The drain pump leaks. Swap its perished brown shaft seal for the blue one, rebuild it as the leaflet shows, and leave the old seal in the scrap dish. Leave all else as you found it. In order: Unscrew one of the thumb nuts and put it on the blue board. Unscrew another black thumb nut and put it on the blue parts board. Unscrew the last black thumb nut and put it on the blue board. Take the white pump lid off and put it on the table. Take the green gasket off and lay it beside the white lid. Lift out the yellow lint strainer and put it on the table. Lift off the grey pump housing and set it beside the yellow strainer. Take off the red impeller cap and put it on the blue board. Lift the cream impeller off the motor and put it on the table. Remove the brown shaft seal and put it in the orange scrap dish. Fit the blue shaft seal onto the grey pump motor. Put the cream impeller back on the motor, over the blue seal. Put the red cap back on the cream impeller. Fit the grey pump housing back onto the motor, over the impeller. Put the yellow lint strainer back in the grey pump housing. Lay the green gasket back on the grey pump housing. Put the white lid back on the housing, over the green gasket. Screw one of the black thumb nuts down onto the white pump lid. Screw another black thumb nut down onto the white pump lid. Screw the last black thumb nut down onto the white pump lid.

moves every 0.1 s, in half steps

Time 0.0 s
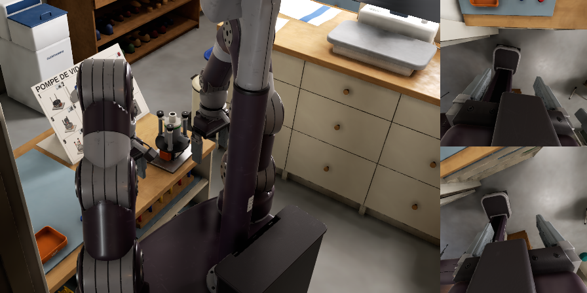C538 R506715515500600500567500574094e520603474 L452717481500600500567500574094e458612431

R500498496 L500498496
B501498500
B502493500
L500500500 B505485500
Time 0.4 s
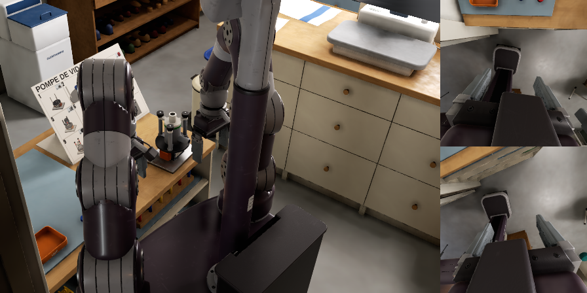C538 R506715516500600500567500574094e521603475 L453717482500600500567500574094e458612432

B507477500
R503502506 L503500506 B510469500
B512462500
B514456500
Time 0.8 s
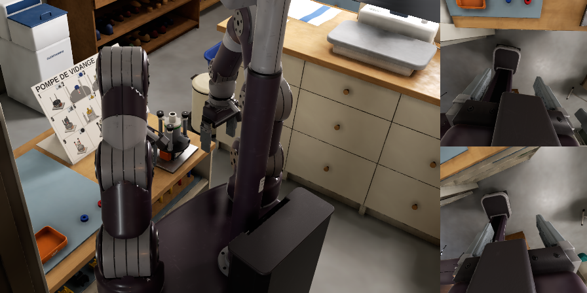C538 R511715527500600500567500574094e526603487 L458717494500600500567500574094e464612444

B515450500
B517445500
B519441500
B520438500
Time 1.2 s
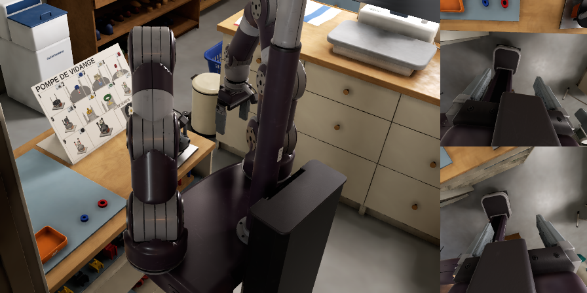C538 R522715549500600500567500574094e536603508 L468717515500600500567500574094e474612465

B521434500
B521432500
B522431500
B522431500
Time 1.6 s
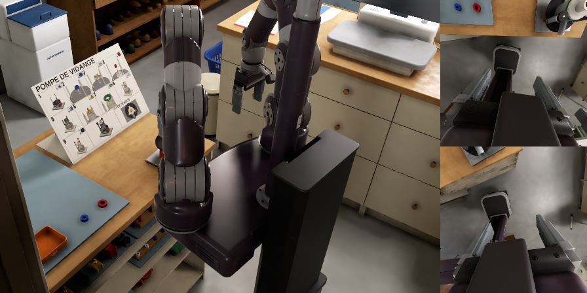C538 R534715577500600500567500574094e549603536 L481717543500600500567500574094e486612493

B521432500
B521434500
B520437500
B519440500
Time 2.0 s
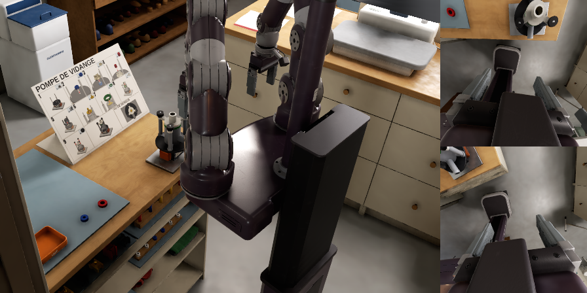C538 R548715607500600500567500574094e561603562 L495717573500600500567500574094e499612519

B518444500
B516449500
B514455500
B512462500
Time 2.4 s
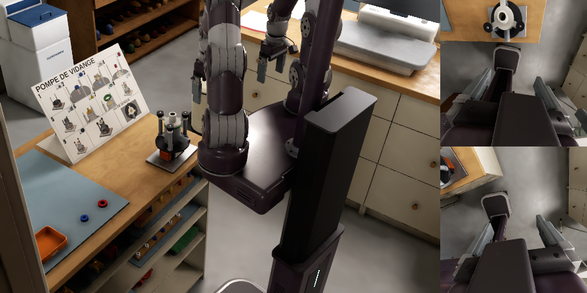C538 R558715627500600500567500574094e571603583 L504717593500600500567500574094e508612540

B510468500
B508475500
B505483500
B503491500
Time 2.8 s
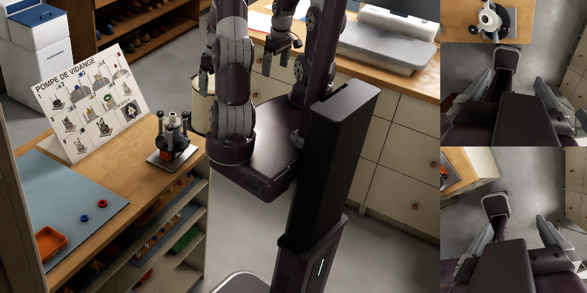C538 R561715635500600500567500574094e576603593 L508717602500600500567500574094e513612551

hold
hold
hold
hold
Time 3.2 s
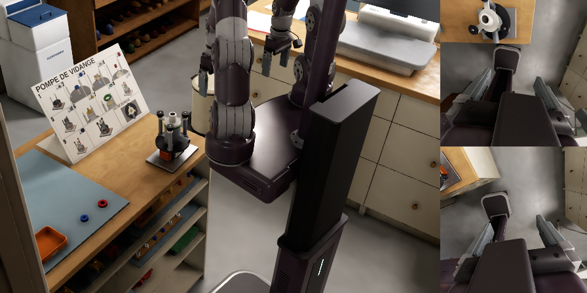C538 R561715635500600500567500574094e576603594 L508717601500600500567500574094e513612551

hold
hold
R500498498
hold
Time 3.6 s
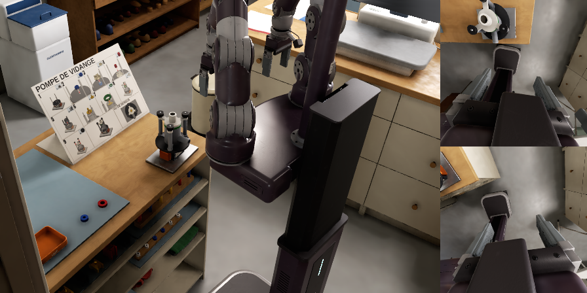C538 R562715636500600500567500574094e576603595 L508717602500600500567500574094e514612552

hold
L490506499500516500460
L484514502500532500460
L480518502500538500462
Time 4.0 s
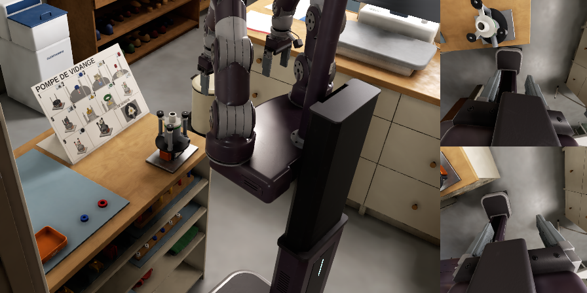C538 R562715636500600500567500574094e576603595 L506719602500600500575500566054e513613553

L480516502500540500500
L480516502502540500500
L482516502502538500500
L482514502500538500500
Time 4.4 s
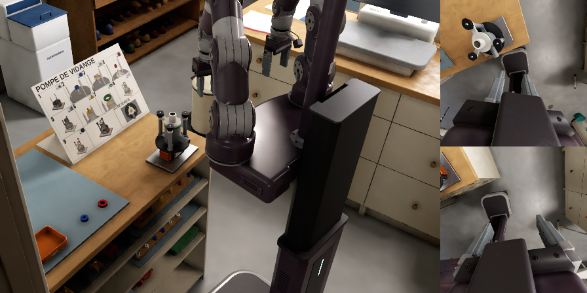C538 R562715636500600500567500574094e576603594 L502723603500600500591500541038e510615555

L482514502500538500500
L484518502500538500500
L484518502502538502500
L481516504502538502500
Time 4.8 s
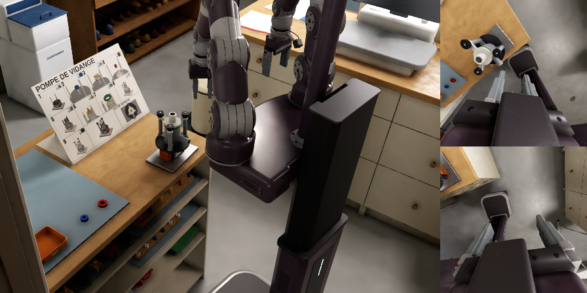C538 R562715636500600500567500574094e576603594 L498727605500600500599500510038e508618558

L482516502500538500500
L482518502500538500500
L480516502502538500500
L482516502502538500500
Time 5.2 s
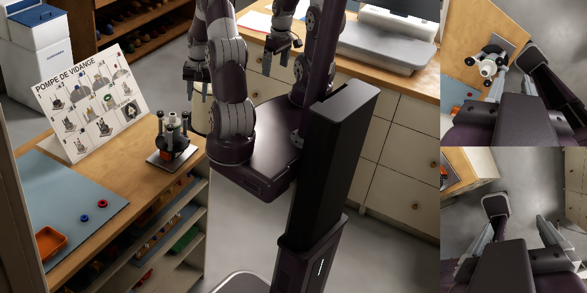C538 R562715636500600500567500574094e576603594 L494730606500600500599500485038e505621561

L484516502500540500500
L484516502500540500500
L482516500502538500500
L482516500502538502500
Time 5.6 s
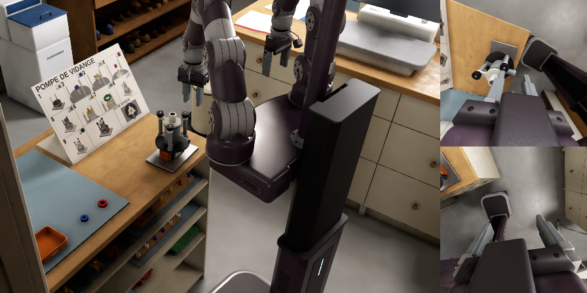C538 R562715636500600500567500574094e576603594 L490735607501600500589500454038e503624563

L482516500500538502500
L482516502500538500500
L481518504502538500500
L483518504502538500500
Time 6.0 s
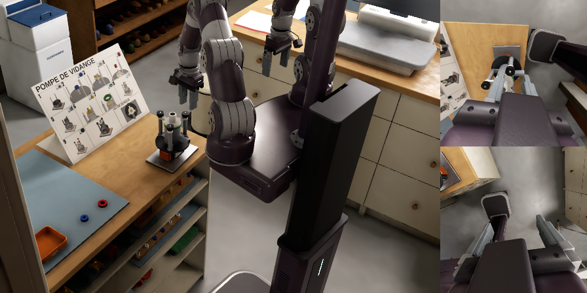C538 R562715636500600500567500574094e576603594 L486739608500600500572500431038e500627565

L486518502500536500500
L490516499500526500500
L496512498502514500500
L500504496502506500500
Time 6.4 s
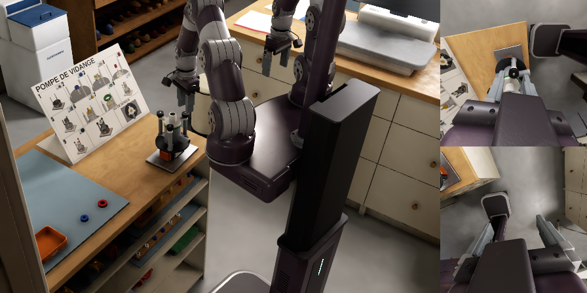C538 R562715636500600500567500574094e576603594 L484742608501600500560500420038e498630567

L500500496
hold
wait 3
L500496496
L501496494
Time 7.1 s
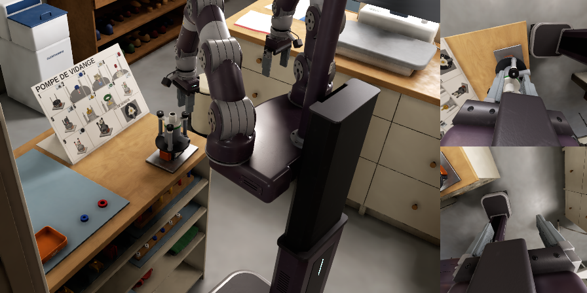C538 R562715636500600500567500574094e576603594 L484742608501600500559500420038e498630567

hold
hold
hold
L500508496
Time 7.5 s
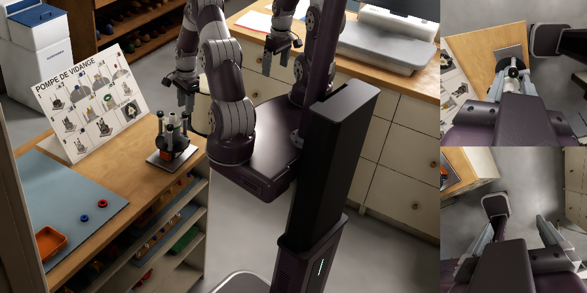C538 R562715636500600500567500574094e576603595 L484742608501600500559500420038e498630567

L503520494
L503526494500498502500
L502528496
L500520496
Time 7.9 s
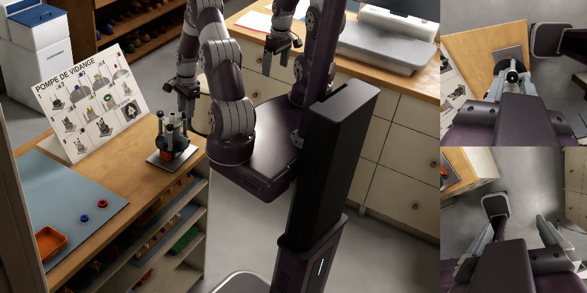C538 R562715636500600500567500574094e576603594 L485748608500600500560500420038e498633569

L500512496
hold
hold
L500498498500500500462
